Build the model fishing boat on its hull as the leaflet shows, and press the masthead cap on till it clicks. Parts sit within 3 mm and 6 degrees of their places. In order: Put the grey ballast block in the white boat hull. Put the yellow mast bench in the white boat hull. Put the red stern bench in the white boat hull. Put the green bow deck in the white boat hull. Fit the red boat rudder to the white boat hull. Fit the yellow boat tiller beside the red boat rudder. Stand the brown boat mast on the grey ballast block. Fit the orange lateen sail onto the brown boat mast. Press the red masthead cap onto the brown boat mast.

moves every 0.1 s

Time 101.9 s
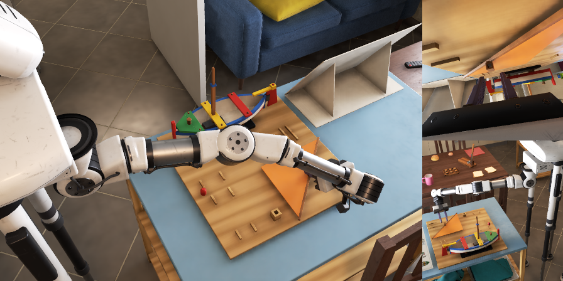C549 R574751445461557572412499453033e512688415

R500516501
R500513500
R500509500
R500506500
hold
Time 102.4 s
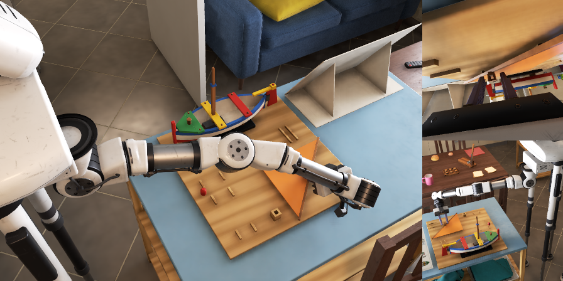C549 R574756445461557572412500453033e512692413

hold
hold
R500500500500500500473
hold
hold
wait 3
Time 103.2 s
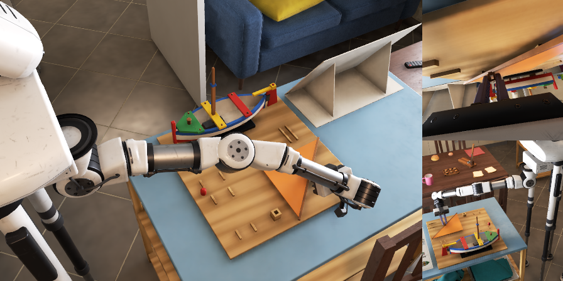C549 R574756445461557572412500453014e512692413

hold
hold
R500489500e501489503
R500476500e500479509
R499460501e498467515
R497452502500499499500
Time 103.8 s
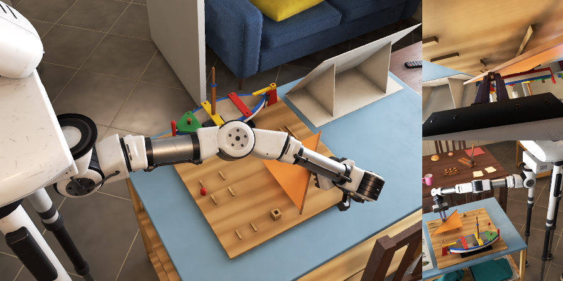C549 R574745445461557572412500453014e512685416

R495445505502496495500
R492443508503493491500
R488443513505489487500e485457526
R485444517506486484500e482458526
R481448521508483480500e478460528
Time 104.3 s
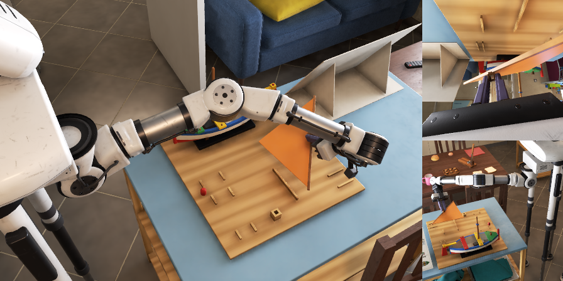C549 R569717451462560570423522440014e506664429

R479452524509481477500e474463530
R476458528509480476500e472466530
R475463529509478476500
R474470530509477475500
R474474530510477475500
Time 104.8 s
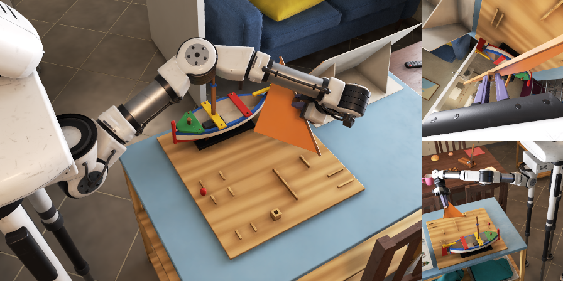C549 R556698466464565567467558426014e491647444

R474478531509477475500e469479523
R475481531509477476500e469481520
R475485530509476476500e470485519
R475488530509476476500e470488518
R476489530508475476500e470489517
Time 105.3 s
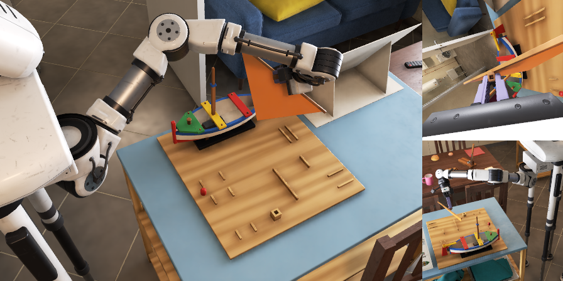C549 R544690481466570563525571435014e475639455

R476490529508475477500e471491515
R477492528508475477500e472492514
R477494528508475477500e472494513
R477495527508474477500e472496513
R477496525508474478500e473506517
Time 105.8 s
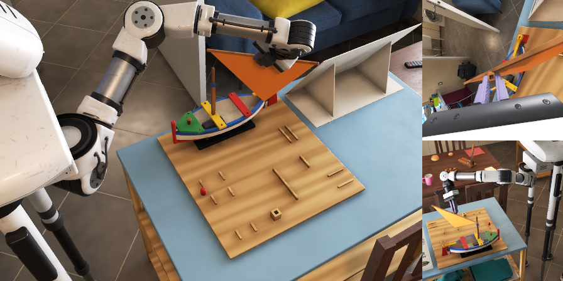C549 R532686495469575558575557467014e461635462

R478497523508474478500e474508517
R478498522507473478500e475505514
R478498519507473479500e476500509
R479499515507473479500e476499507
R479500510507472480500e477499506
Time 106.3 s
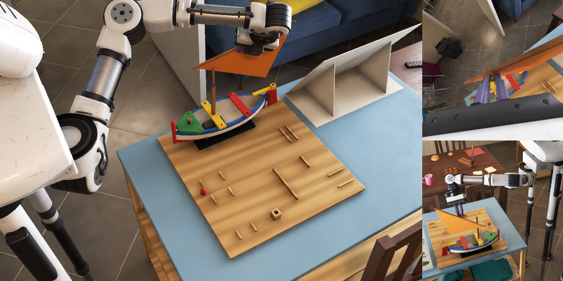C549 R521685505471579554596525515014e448637468

R478500504507472480500e476498505
R473500492506476483500e470500507
R466500482504480486500e463505510
R464500478502488492500e463504508
R467501480e468500503
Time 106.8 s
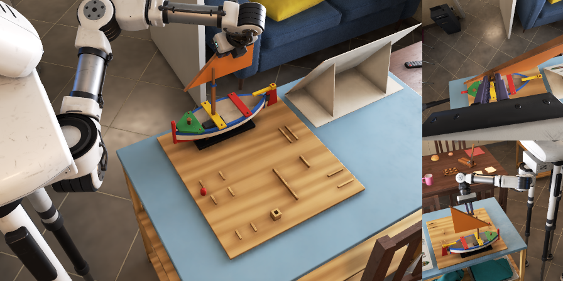C549 R505685499473582551588500547014e432638472

R475501484500499500500e476497499
R482500489
R490500494
hold
hold
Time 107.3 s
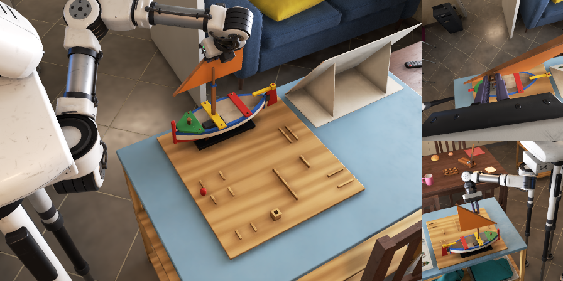C549 R499685495473582551588500547014e425637472

hold
R501500499
R501502498
R502503497
R502504496
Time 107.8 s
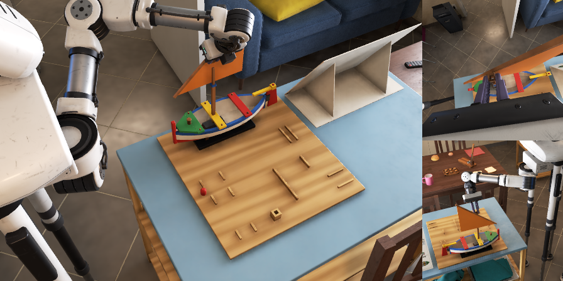C549 R500686494473582551588500547014e425637472

R502504496
R502505496
R502505497
R502505498
R501505499
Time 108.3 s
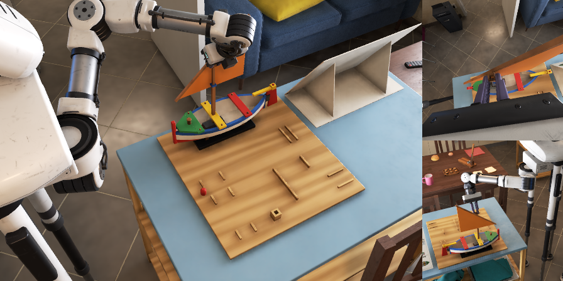C549 R501689492473582551588500547014e426638472

R500505499
R500505500
R500504500
R500504500
R500504500
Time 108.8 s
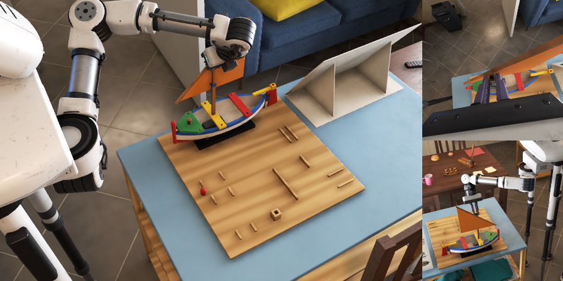C549 R501691492473582551588500547014e427639473

R500505500
R500506500
R500506500
R500505500
R500505500
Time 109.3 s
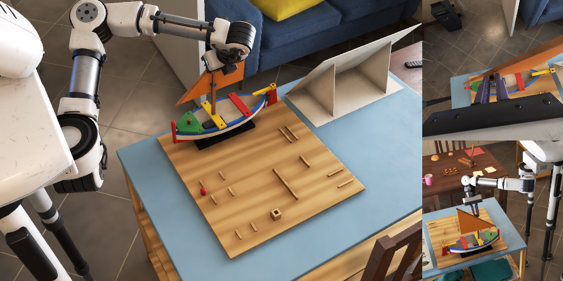C549 R501694492473582550588500547014e427641474

R500506500e500500500
R500506500
R500505500
R500505500
R500506500
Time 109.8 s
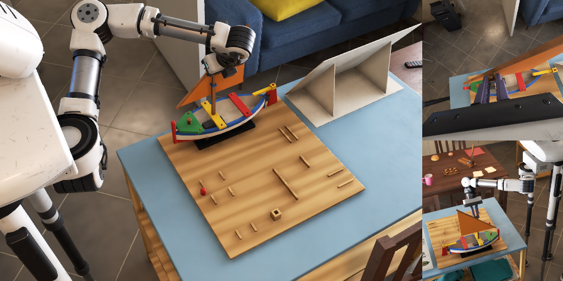C549 R501697492473582551588500547014e427641474

R500506500
R500506500
R500506500
R500506500
R500506500
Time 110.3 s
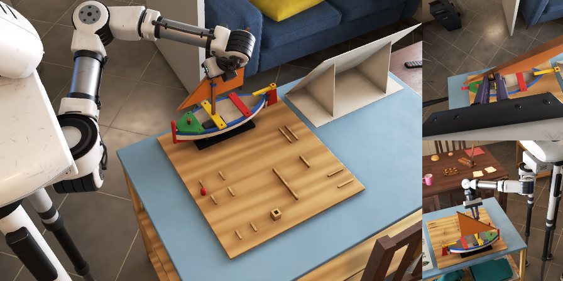C549 R501700492473582550588500547014e427643475

R500506500
R500506500
R500505500
R500505500
R500506500
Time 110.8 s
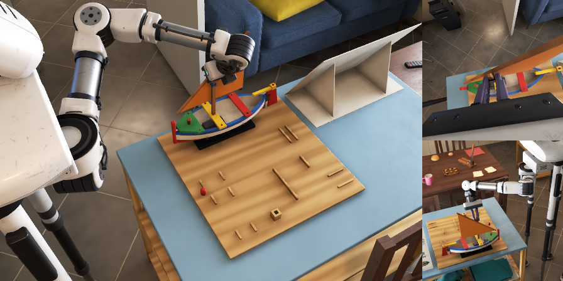C549 R501703492473582551588500547014e427644476

R500506500
R500506500
R500506500e500500500
R500505500e500499500
R500503500
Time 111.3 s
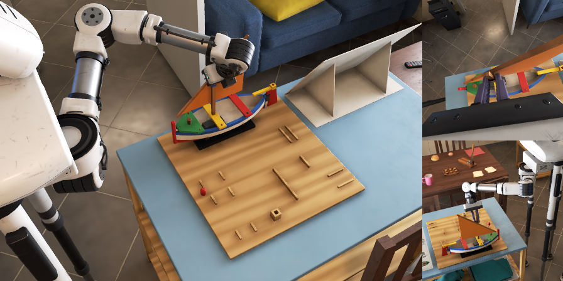C549 R501706492473582551588500547014e428645476

hold
hold
R500501500499500500519
hold
hold
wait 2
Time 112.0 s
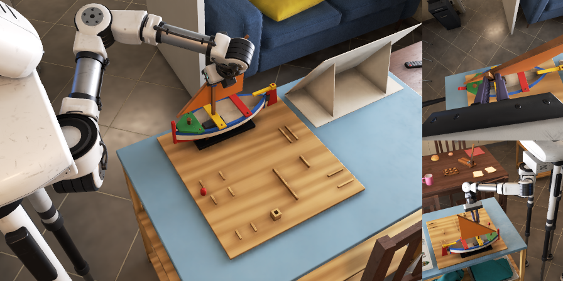C549 R501706492473582550588500547014e428645476

hold
hold
hold
hold
hold
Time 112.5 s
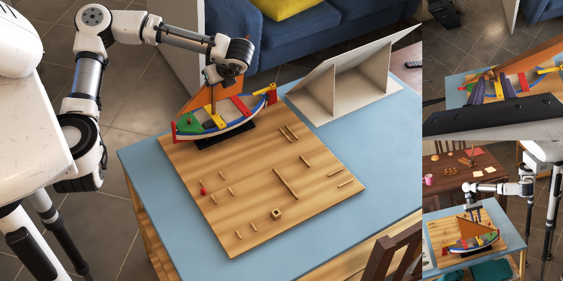C549 R500706492473582550588500547033e428646476

R503491495
R506482487
R506476474497502499500
R502478463492505499493e498491496
R496486452486508498500e490495498
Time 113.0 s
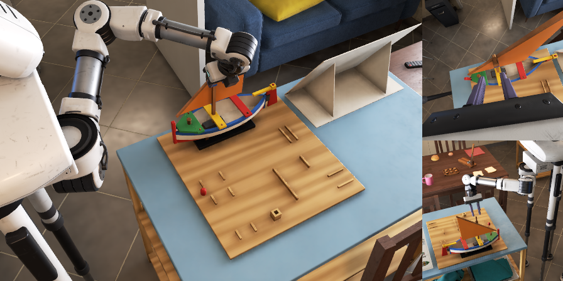C549 R502697481476586545590502543033e428642475

R490497444483510497500
R487509440481512497500
R486517441481512496500
R487526445482511496500
R488533449484511495500e488530510
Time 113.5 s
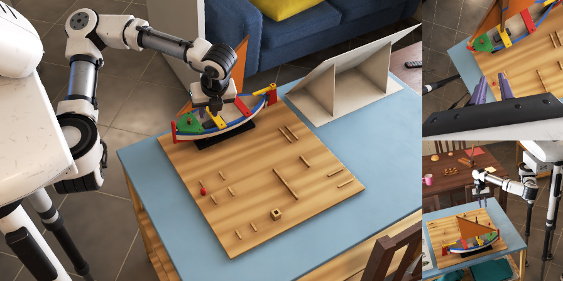C549 R496704452489597521597506523026e421650478

R490541455486510496500e492531509
R492547461488508496500
R494552469490507496500
R495554475492506496500
R496555481494505497500
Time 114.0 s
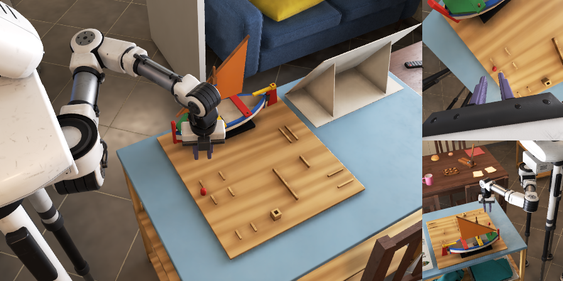C549 R493729435498600505600502509026e418667482

R497553486495503498500e498531503
R498547491497502499500e499524502
R499540494498501499500
R500530496499501499500
R500521498
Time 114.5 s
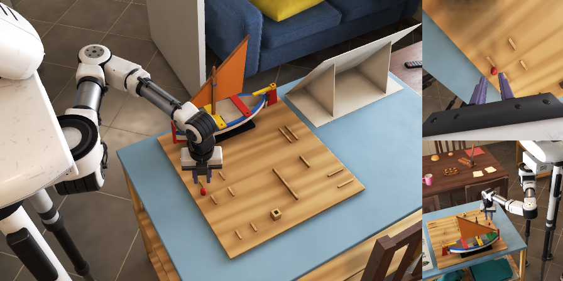C549 R492749431500600500600500505026e419680483

R499511499
hold
R500500500
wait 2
R501506499
R501511498
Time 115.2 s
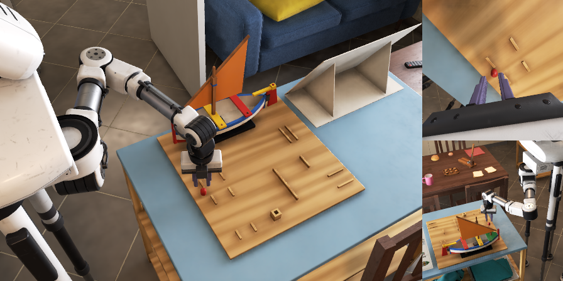C549 R492752430500600500600500505026e419682483

R502516497499500500500
R502517498
R501516499
R500513499
R500509500
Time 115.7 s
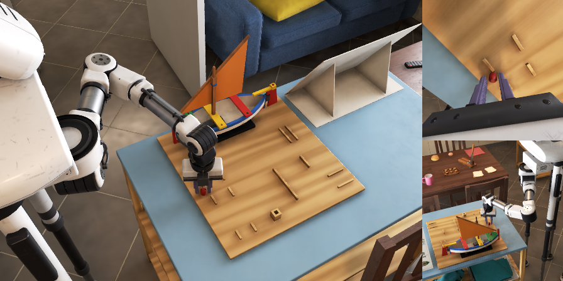C549 R492760429500600499600500505026e420687483

R500506500e501499500
hold
R500501500
hold
R500500500500500500482
hold
R500501500
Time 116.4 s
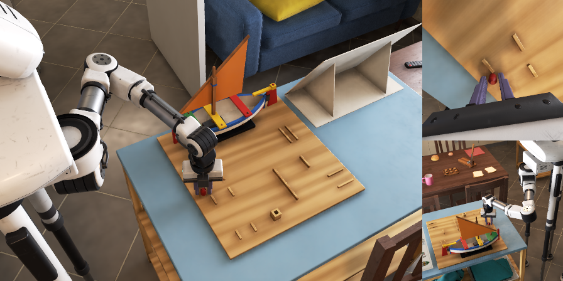C549 R493761429500600499600500505026e420687483

hold
hold
hold
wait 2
R500490500
R500478500
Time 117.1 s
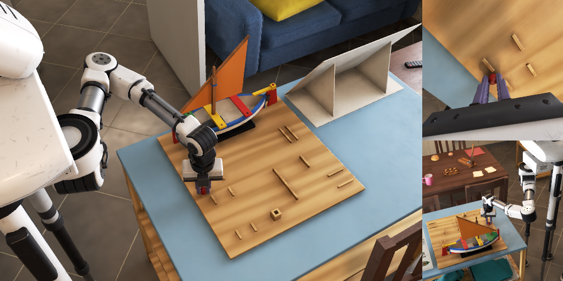C549 R493759430500600500600500505017e420687483

R500465501
R500456502500499500500
R500449504500498500500e496472499
R500446506500497500500e495470498
R500445510500495500500e492470497
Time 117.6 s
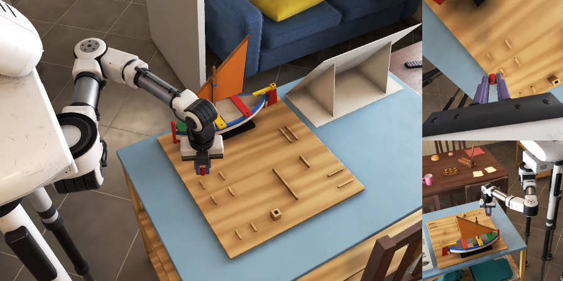C549 R493735432501600500600499509017e418675483

R500446513500493501500e491474497
R501446517500492501500e491474496
R502448520500491500500e490475495
R502450526500489500500e488476494
R502452530500487500500
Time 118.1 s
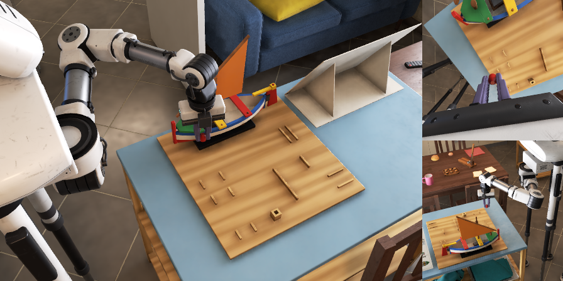C549 R493708442500600500597500525017e412662480

R502456535500485500500
R502460539500484500500
R503465544500482500500
R503470548500480500500
R504476551500479500500e497485495
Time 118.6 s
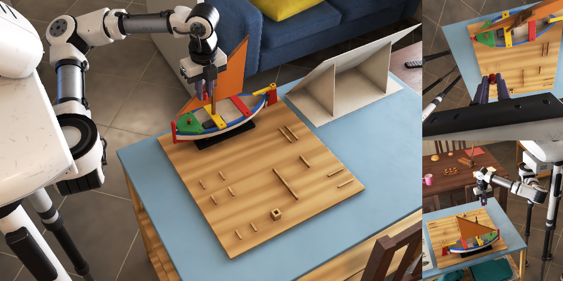C549 R495690464500600499585500553017e408654478

R503481553501479500500
R503487552501478500500
R503493550501478500500
R503499544501481500500
R503502537501484500500
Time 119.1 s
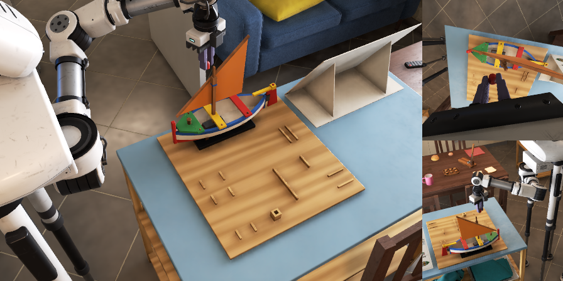C549 R496686488500600499561500579017e409651477

R502504526501489500500e504499500
R501505518501493500500e502499500
R500504509501496500500e501500500
hold
hold
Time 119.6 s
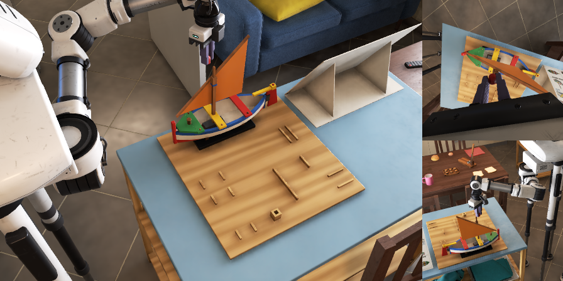C549 R496687494500600500553500585017e410651477

hold
R501500500
R503501500
R505501499499500500500
R506501498
R506501498
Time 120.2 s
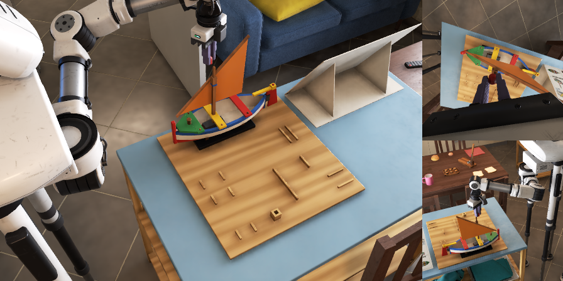C549 R498688494500600499553501585017e412651477

R505502499
R505502499500500501500
R506502499
R506502498
R504503499
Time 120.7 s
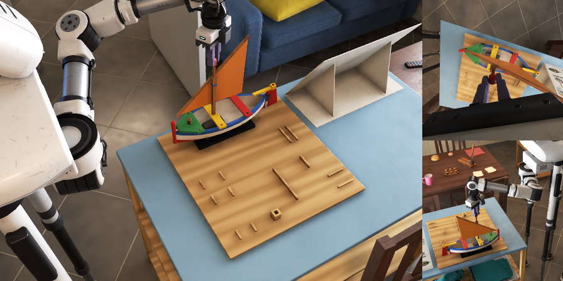C549 R501689493499600499553501585017e415651478

R502503500
R500503500
R500503500
R500504500
R500504500
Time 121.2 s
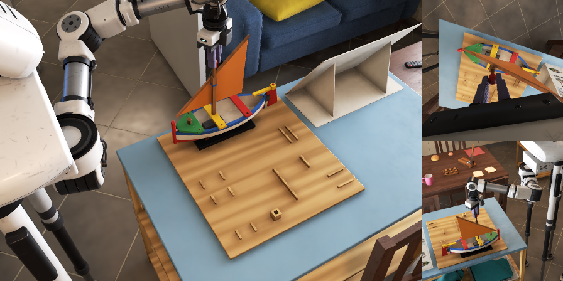C549 R501690493499600499553501585017e415652478

hold
R499501500
R498501498
R497502497501500499500
R497503496502500498500
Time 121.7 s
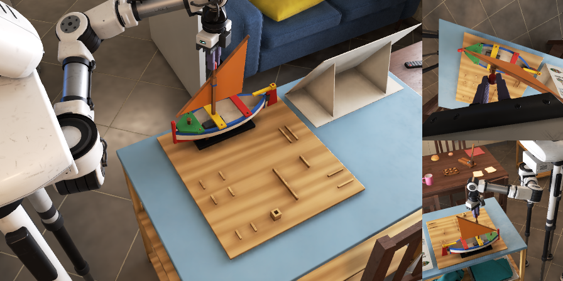C549 R501691493499600500553500585017e414653478

R497502497502500498500
R496501497502500498500
R496501496501500498500e491498498
R496501496501500498500
R497500497501500499500
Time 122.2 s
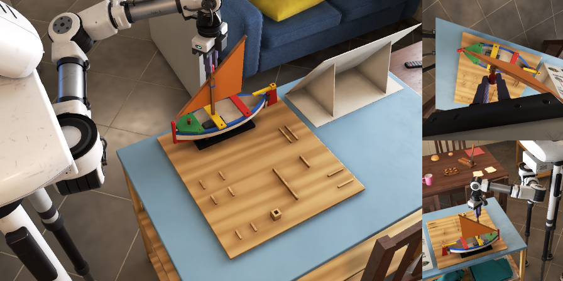C549 R499692491503600503553496585017e409652477

hold
R502500501
R503500503499500501500
R504500504498500502500
R504500504498500502500
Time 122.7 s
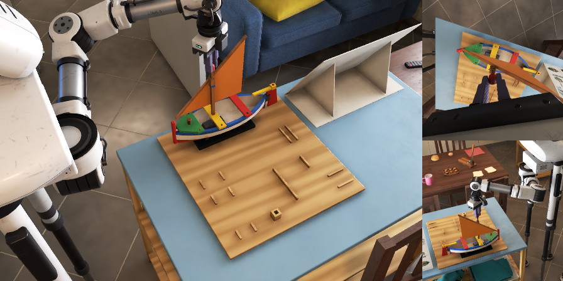C549 R499692491502600502553497585017e411652477

R503501503498500502500
R502502502
R501504501
R500504501
R500505500
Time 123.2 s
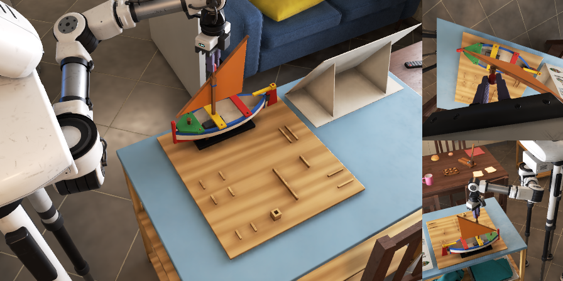C549 R500693492500600501553499585017e413653478

R500507501
R500508501
hold
hold
R500505500
R500503500
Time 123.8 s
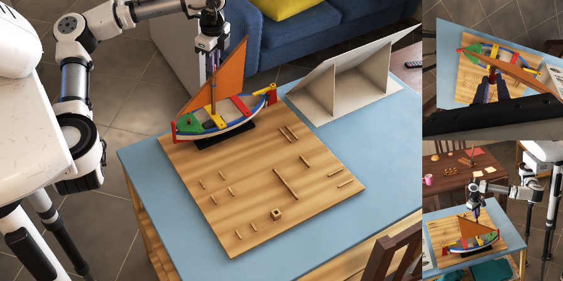C549 R500693492501600501553499585017e413653478

R500501501
hold
R500500500
hold
hold
hold
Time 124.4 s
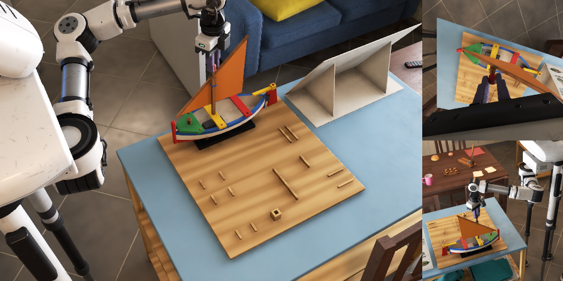C549 R500693492500600500553500585017e413653478

R500501501501503501500
R500501501501506501500
R500501500501506501500
R500501500500505500500
R500501500500503500500
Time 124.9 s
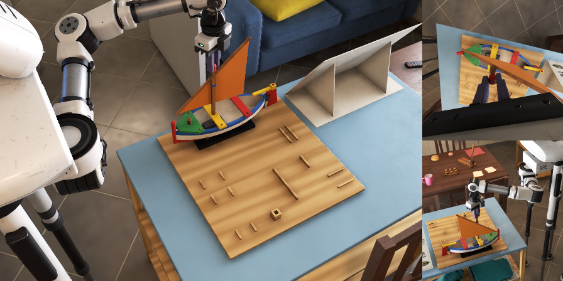C549 R500693492500600501559500580017e413654478

R499501501500501500515
hold
hold
R500501500
hold
hold
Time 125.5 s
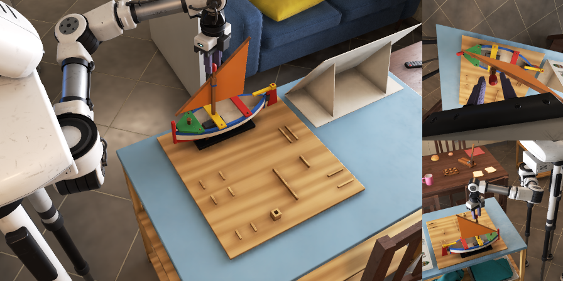C549 R500693493500600501560500580032e413654478

hold
hold
R500490500
R500479499e503487496
R502467497e506481494
R504462493500501500540e509479493
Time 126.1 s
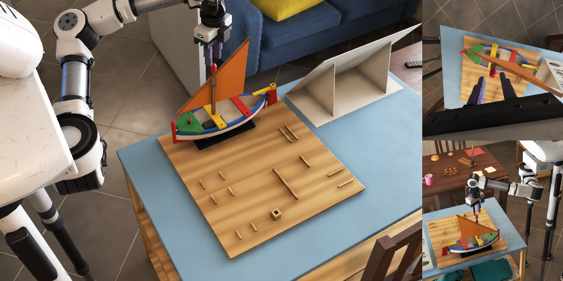C549 R501684492500600501559499580032e414650477

R509463483500501500540
R513469475500500500540
R515479472500500500540
R514489474500500500530
R511496479
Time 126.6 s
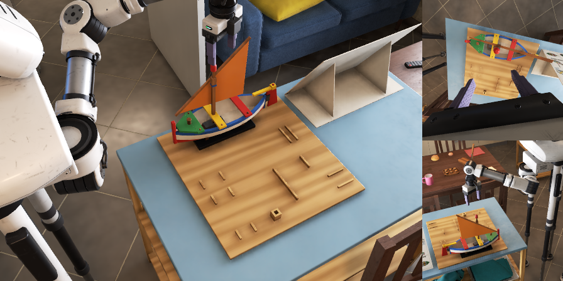C549 R507672480500600501560499580080e421642474

R508499485
R505500492
R502500497
hold
hold
